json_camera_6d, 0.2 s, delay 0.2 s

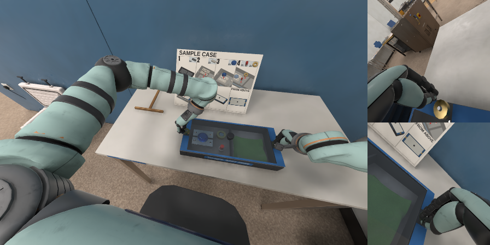R 377 91 497, 3 60 80, 37 -75 55, 0, tips 12 36 103, 18 43 105, 4 44 104. L -3 31 550, 2 59 81, 80 -49 34, 0, tips 12 -40 103, 19 -44 106, 3 -40 103. Base. Head 14 49. Camera 1400, -2 -59 -80
{"right": {"position": [0.377, 0.091, 0.497], "rotation": [-0.928, -0.284, 0.242, 0.372, -0.749, 0.548], "gripper": 0.000, "thumb": [0.012, 0.036, 0.103], "index": [0.018, 0.043, 0.105], "middle": [0.004, 0.044, 0.104]}, "left": {"position": [-0.003, 0.031, 0.550], "rotation": [-0.596, -0.642, 0.482, 0.803, -0.489, 0.342], "gripper": 0.000, "thumb": [0.012, -0.040, 0.103], "index": [0.019, -0.044, 0.106], "middle": [0.003, -0.040, 0.103]}, "base": [0.000, 0.000, 0.000], "head": [0.249, 0.849]}

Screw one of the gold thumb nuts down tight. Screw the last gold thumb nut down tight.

{"right": {"position": [0.384, 0.084, 0.495], "rotation": [-0.991, -0.087, 0.098, 0.129, -0.796, 0.592], "gripper": 0.015, "thumb": [0.013, 0.024, 0.105], "index": [0.018, 0.055, 0.105], "middle": [0.003, 0.055, 0.105]}, "left": {"position": [0.003, 0.026, 0.548], "rotation": [-0.793, -0.481, 0.373, 0.608, -0.645, 0.462], "gripper": 0.010, "thumb": [0.012, -0.026, 0.105], "index": [0.017, -0.053, 0.106], "middle": [0.003, -0.052, 0.105]}, "base": [0.000, 0.000, 0.000], "head": [0.249, 0.849]}
